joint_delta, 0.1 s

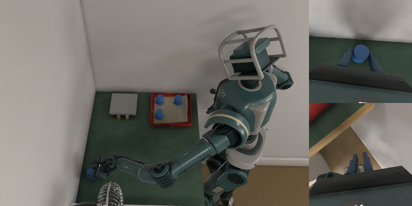R joints -45 36 -15 130 -7 -52 43, 230 -252 773, 50 0 -87, 0 -100 0, 16. L joints 63 56 -92 69 43 -30 59, 614 460 850, 65 16 -74, 24 -97 0, 46. Torso joints 463. Base. Camera -50 1151 2421, 28 -60 -75, -90 -43 1

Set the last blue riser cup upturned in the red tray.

L503503501505502496498498 B500500500
